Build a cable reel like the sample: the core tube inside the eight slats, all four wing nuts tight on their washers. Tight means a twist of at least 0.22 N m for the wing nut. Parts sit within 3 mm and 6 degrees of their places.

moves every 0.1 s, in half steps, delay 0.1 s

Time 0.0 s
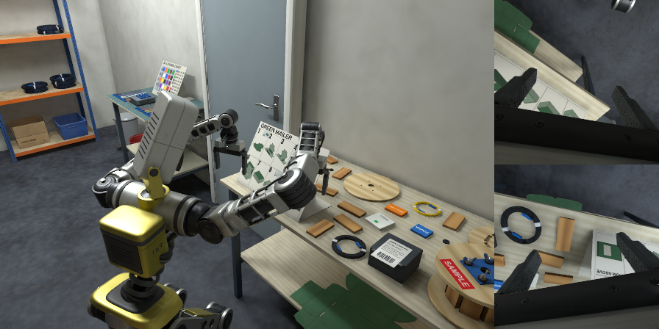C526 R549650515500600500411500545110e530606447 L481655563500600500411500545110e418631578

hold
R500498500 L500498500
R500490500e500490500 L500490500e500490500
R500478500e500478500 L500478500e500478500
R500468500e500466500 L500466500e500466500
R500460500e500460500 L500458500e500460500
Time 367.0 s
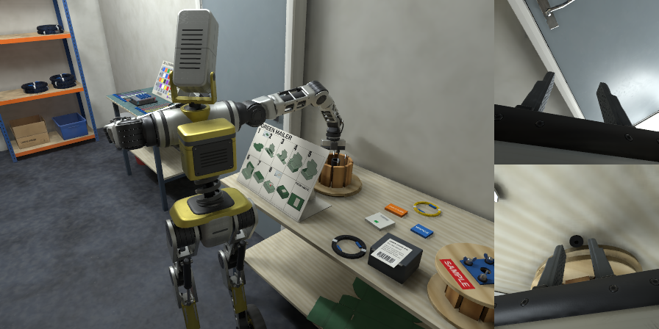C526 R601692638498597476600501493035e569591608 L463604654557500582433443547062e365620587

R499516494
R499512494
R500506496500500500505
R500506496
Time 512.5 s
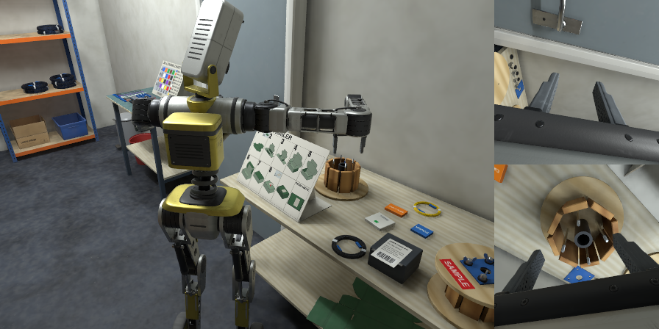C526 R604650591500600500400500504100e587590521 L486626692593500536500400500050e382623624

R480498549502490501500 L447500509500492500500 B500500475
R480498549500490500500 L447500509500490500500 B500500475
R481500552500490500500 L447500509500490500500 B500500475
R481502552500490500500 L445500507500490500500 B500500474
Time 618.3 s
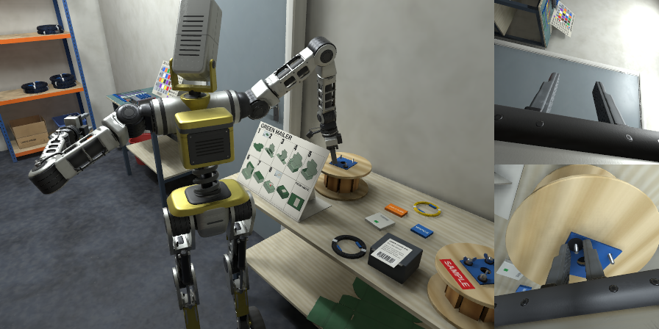C526 R593664597524597497512500599020e566544576 L330614605506500600500400500050e351614483

hold
R500500500
hold
R500500500500500500515
R500500500500500500512
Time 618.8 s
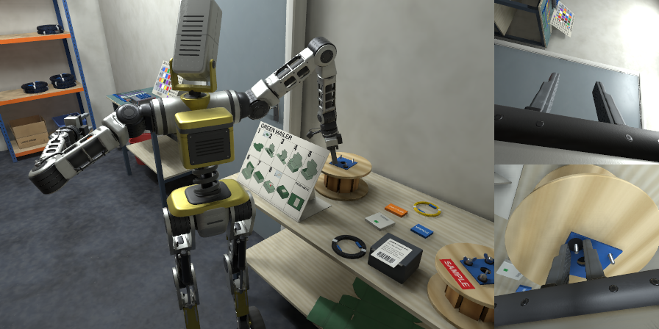C526 R593665597524597497512500599020e566544576 L330614605506500600500400500050e351614483

hold
hold
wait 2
R500496500
R500490500
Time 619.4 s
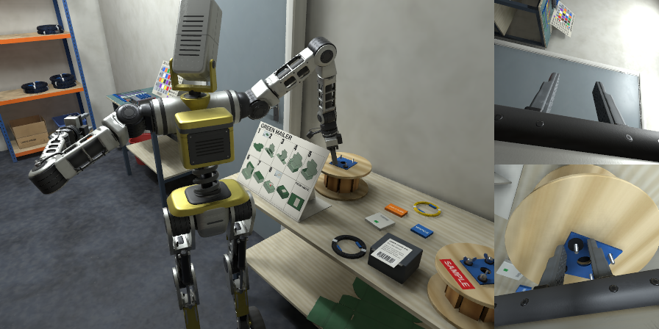C526 R593664597524597497512500599032e566544576 L330614605506500600500400500050e351614483

R499482502
R499478502
R500476500
R500476500
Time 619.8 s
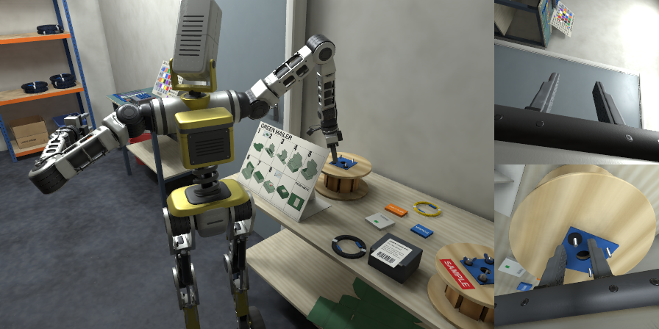C526 R593661597524597497512500599032e564541574 L330614605506500600500400500050e351614483

R500480500
R500488500
hold
hold
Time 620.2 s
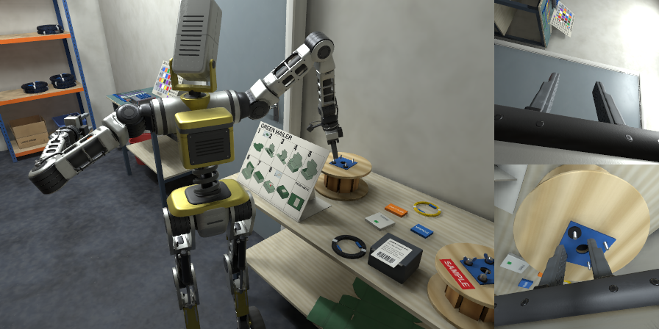C526 R593657597524597497512500599032e562539571 L330614605506500600500400500050e351614483

R500500500
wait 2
Re507504485
Re515514462
Re516522449
Re516528446
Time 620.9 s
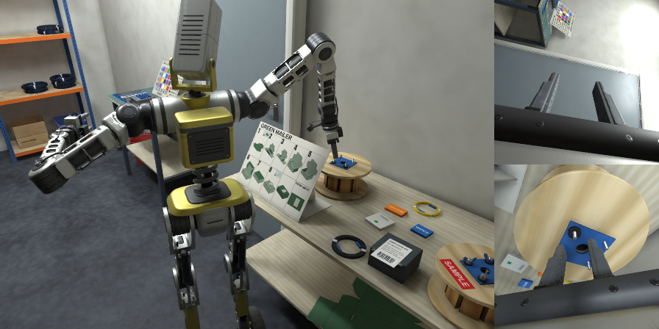C526 R593657597524597497512500599032e564540567 L330614606506500600500400500050e351614483

Re514530445
Re514532445
Re513536447
Re512540448
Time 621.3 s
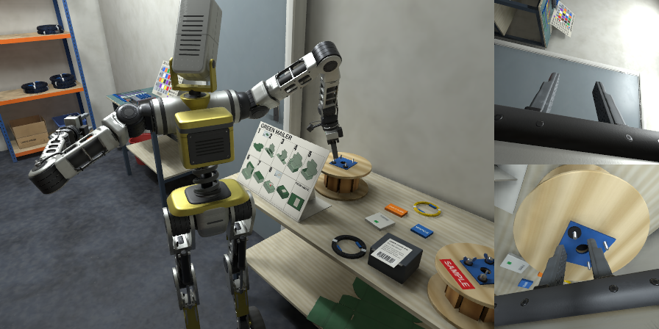C526 R593657597524597497512500599032e567547556 L330614605506500600500400500050e351614483

Re510542452
Re509546453
Re508548455
Re506540466
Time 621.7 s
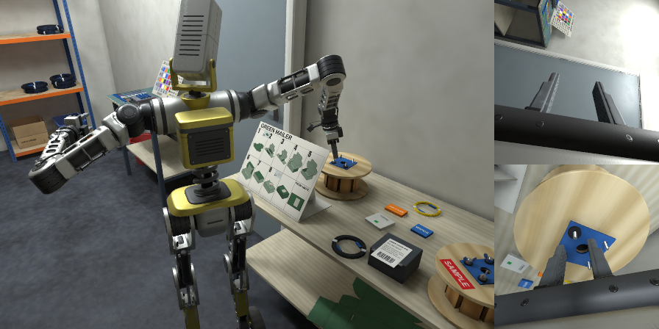C526 R593657597524597497512500599032e569556545 L330614605506500600500400500050e351614483

hold
hold
hold
R499500509
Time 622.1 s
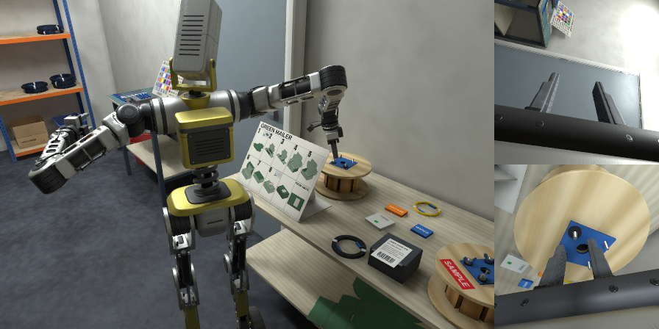C526 R593657597524597497512500599032e570561541 L330614605506500600500400500050e351614483

R497498519
R494498534
R493496548
R493496562500496500500
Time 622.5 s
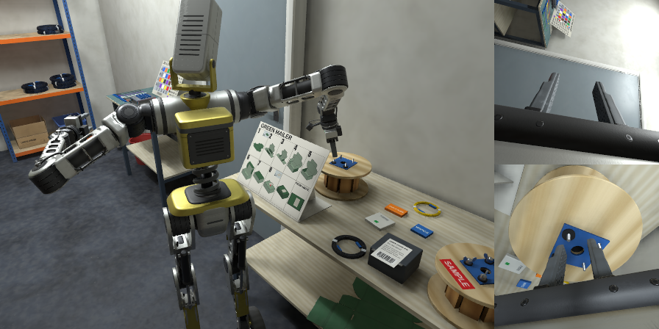C526 R592657601524597497512500599032e571562544 L330614605506500600500400500050e351614483

R494498572500492500500
R492502578500484500500e523526553
R491504577500480500500e520528551
R491504577501476498500e516526553
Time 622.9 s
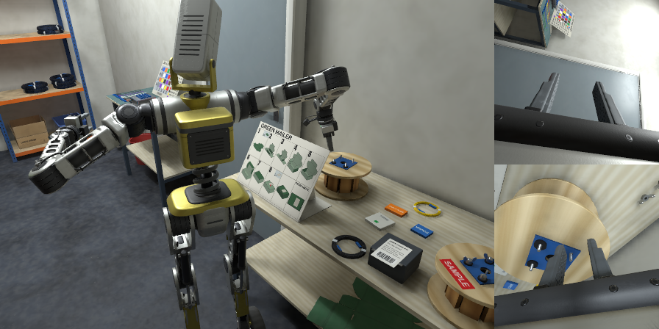C526 R591656615524597498506500600032e576565555 L330614605506500600500400500050e351614483

R489506579501474498500e513526554
R489504579500474500500
R492502578500474500500
R492502578500472500500
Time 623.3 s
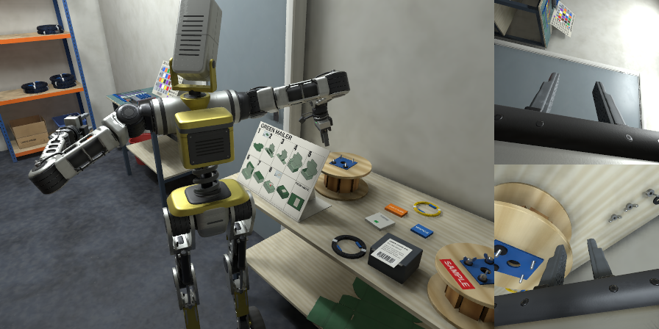C526 R589657632524597503487500599032e579571566 L330614605506500600500400500050e351614483

R491504577500472500500
R491504577501474498500
R489504576503474499500
R490504574502474501500
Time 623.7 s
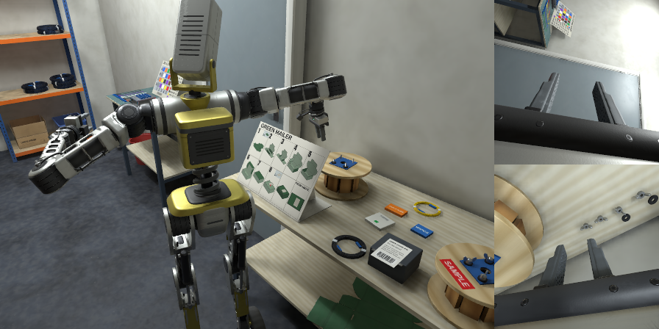C526 R587658649523597507468501595032e579577578 L330614605506500600500400500050e351614483

R490506574500474500500
R489508576501474498500
R491512577501474498500
R493516574500478500500
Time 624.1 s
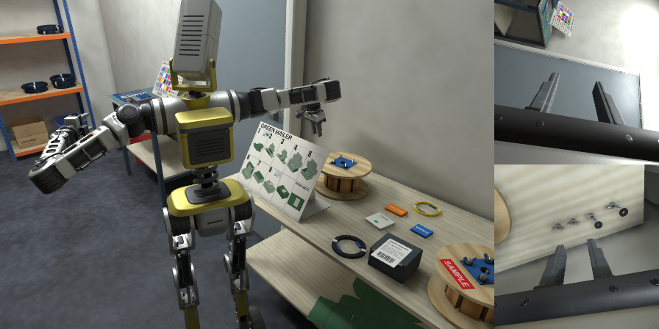C526 R585659665521597512450500587032e578584590 L330614605506500600500400500050e351614483

R493522569500484500500
R494532565501490498500
R493538562503494499500
R493544559
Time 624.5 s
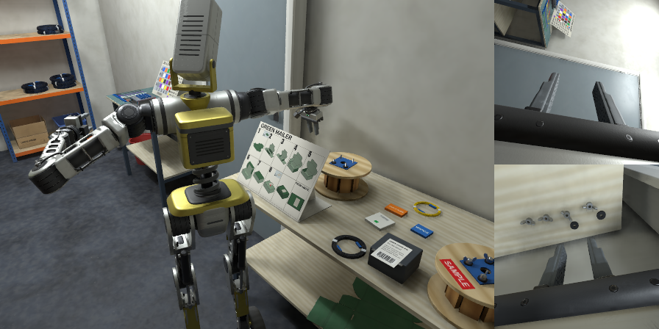C526 R583664680520597514439501579032e573592603 L330614605506500600500400500050e351614483

R493546555
R494548546e455532554
R495550537e455528547
R498550525e462530537
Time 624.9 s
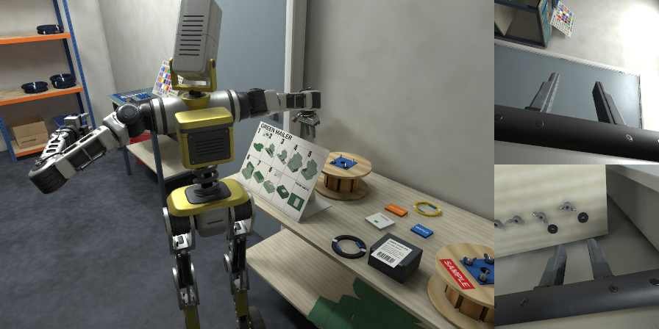C526 R582674692519597515438500579032e564600615 L330614606506500600500400500050e351614483

R500552514e467532526
R503546507e474528519
R501540503e480524513
R500530500
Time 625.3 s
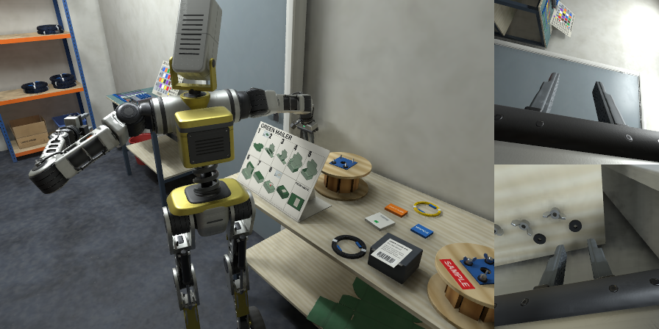C526 R582685696519597515438500579032e556606621 L330614605506500600500400500050e351614483

R499518502
R499508502
hold
hold
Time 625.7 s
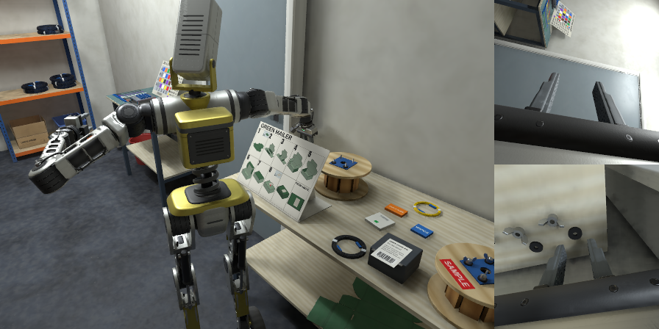C526 R582689696519597515438500579032e554609623 L330614605506500600500400500050e351614483

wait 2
R500502500
R499506502
R497514501
R497520501497500501503
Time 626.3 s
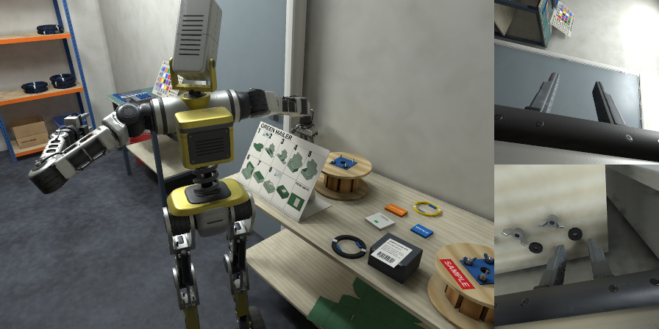C526 R582690696519597515439500579032e553610623 L330614605506500600500400500050e351614483

R500520500
R499518502
R500514500500500500495
R499510502
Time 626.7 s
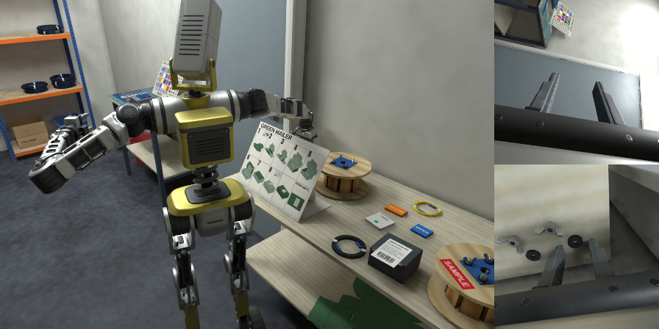C526 R581694696519597514438501579033e549613626 L330614605506500600500400500050e351614483

hold
hold
R500500500
hold
hold
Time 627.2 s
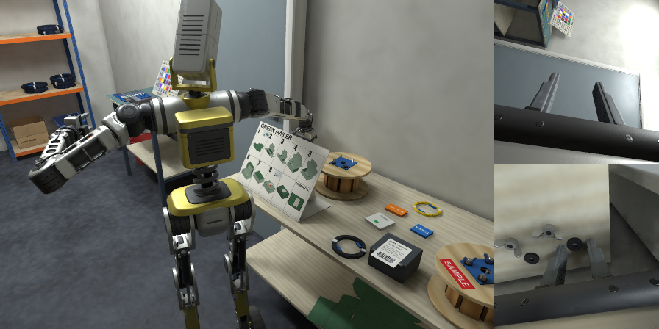C526 R581695696519597514438500579030e547614626 L330614605506500600500400500050e351614483

hold
hold
R501502498500500500496
hold
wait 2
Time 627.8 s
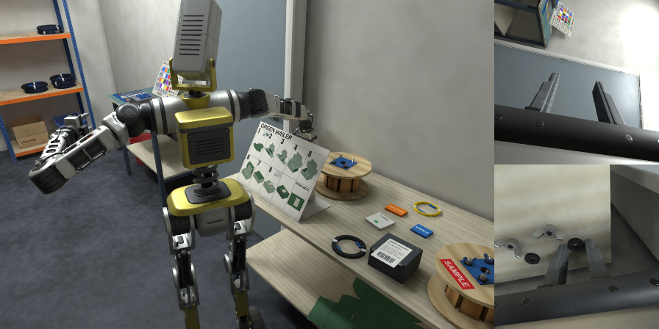C526 R581696696519597514438500579026e547614626 L330614605506500600500400500050e351614483

hold
hold
hold
R503502499
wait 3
R500502500501500498474
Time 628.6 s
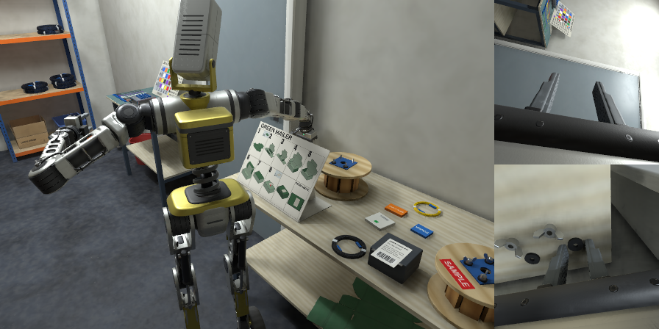C526 R581696696519597514438500579026e546614626 L330614605506500600500400500050e351614483

hold
hold
hold
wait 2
R501498498
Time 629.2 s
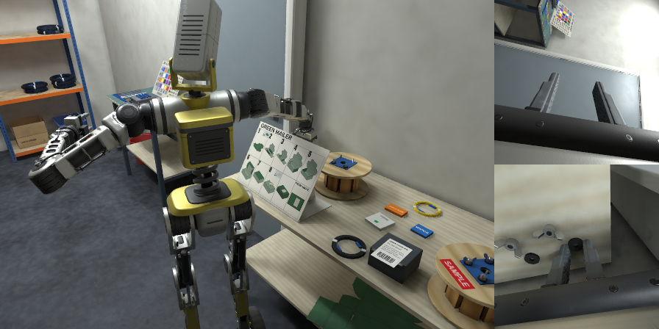C526 R581696696519597515438500579020e548614626 L330614605506500600500400500050e351614483

R501494498
R500484500
R499472502
R500460500
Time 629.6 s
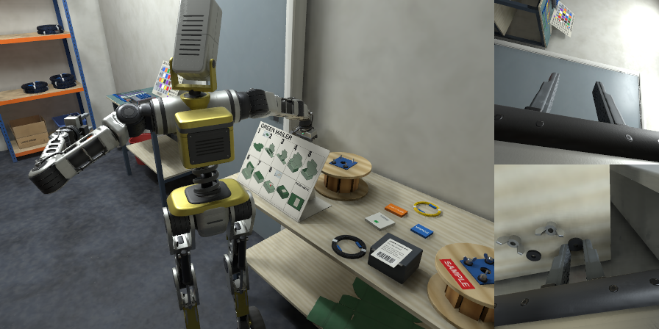C526 R581693696519597515439500579020e550612625 L330614605506500600500400500050e351614483

R499452497
R500444493
R500440488
R503440481
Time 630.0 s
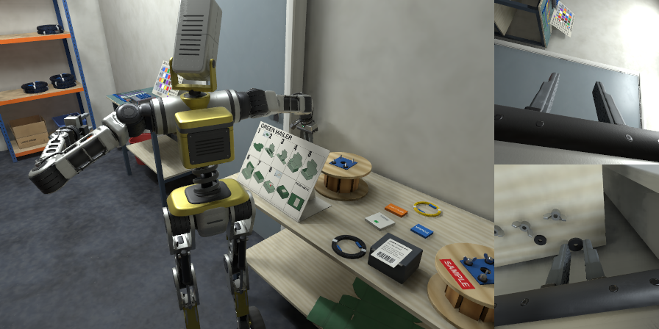C526 R581682695520597515438500579020e557606621 L330614605506500600500400500050e351614483

R507444471499500502500
R510448459
R513454451
R515458448
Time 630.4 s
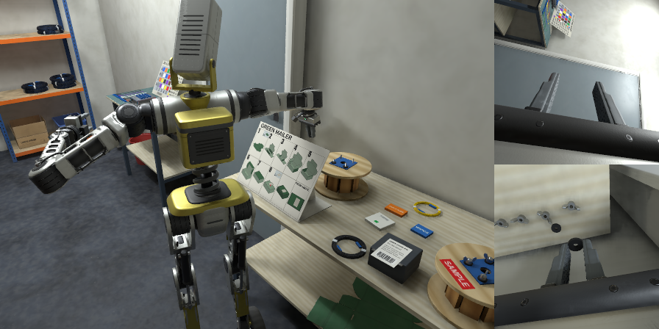C526 R583671688519597515438500579020e567598612 L330614605506500600500400500050e351614483

R516460446
R515464443
R516468442
R517474440
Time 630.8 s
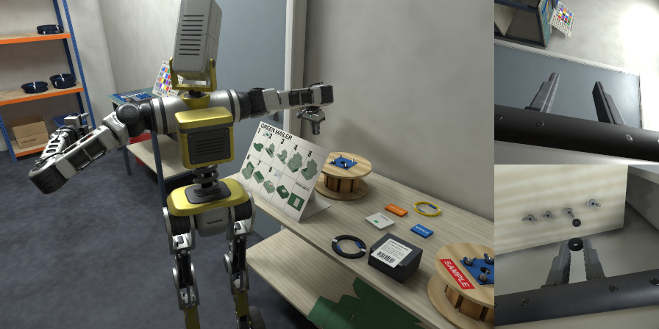C526 R586662676519597515438500579020e574590600 L330614605506500600500400500050e351614483

R517482437e521470442
R519490434
R517496433
R518498431
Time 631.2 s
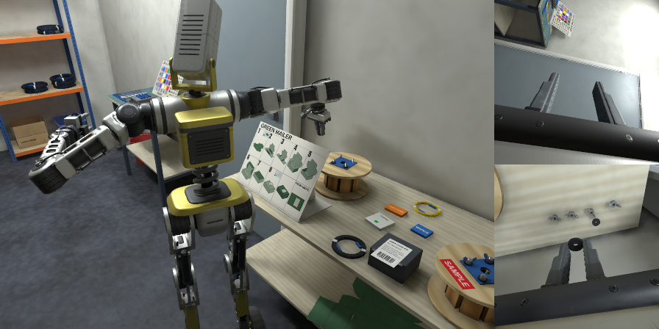C526 R590659662519597515438500579020e578583587 L330614605506500600500400500050e351614483

R517496433500500500500
R520496429
R520496429
R520494429
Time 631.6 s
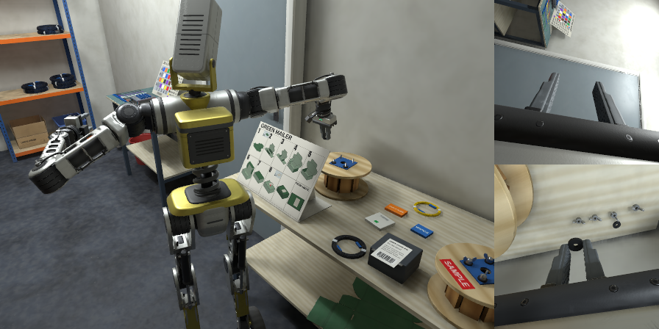C526 R594658647519597515438500579020e580576575 L330614605506500600500400500050e351614483

R518492431
R517494430
R515494429
R517494430
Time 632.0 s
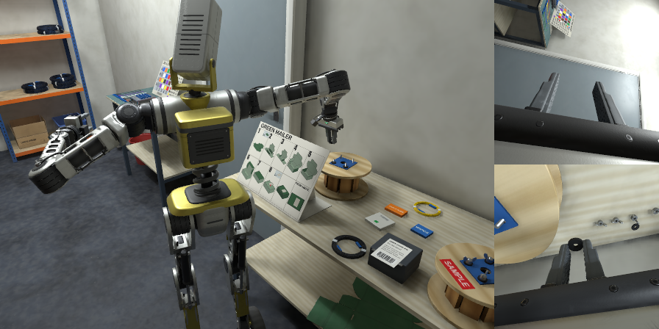C526 R598657632519597515438500579020e578569563 L330614605506500600500400500050e351614483

R519494434e486488444
R517498440
R514500445
R512504453
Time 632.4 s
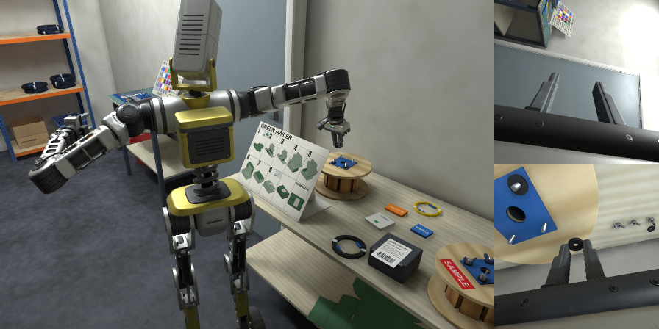C526 R601656618519597515438500579020e575566551 L330614605506500600500400500050e351614483

R509506460
R507510467
R507510474
R505510482
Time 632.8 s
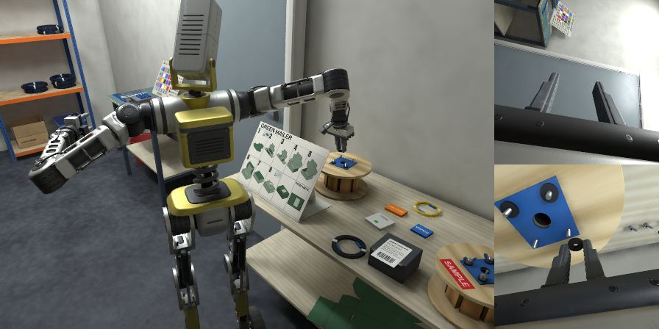C526 R603657610519597515438500579020e573564545 L330614605506500600500400500050e351614483

R502510489
hold
R500504500
hold
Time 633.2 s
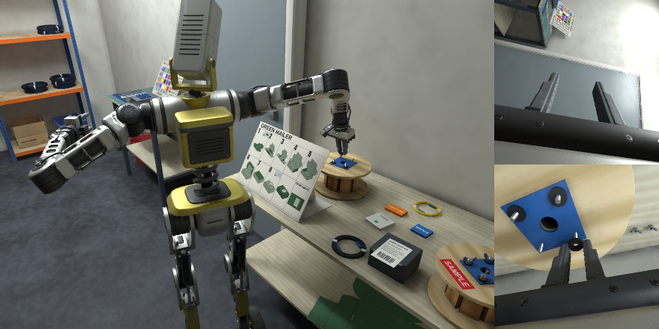C526 R603659608519597515438500579020e572565544 L330614605506500600500400500050e351614483

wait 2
R501502503
R501504503
R500506500
hold
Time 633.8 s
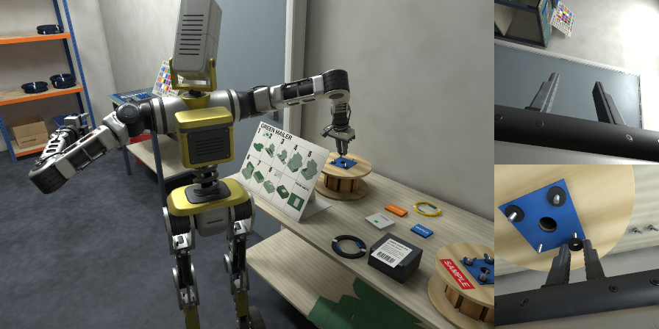C526 R603659608519597515438500579020e573565544 L330614605506500600500400500050e351614483

R500502500
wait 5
R500502500
hold
R500504500
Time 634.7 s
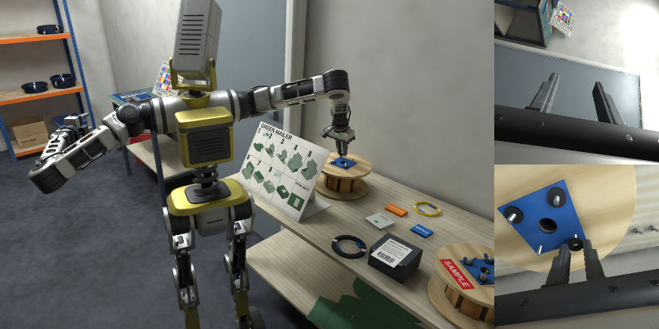C526 R603660608519597515438500579020e573565545 L330614605506500600500400500050e351614483

hold
R500504500
R500504500
hold
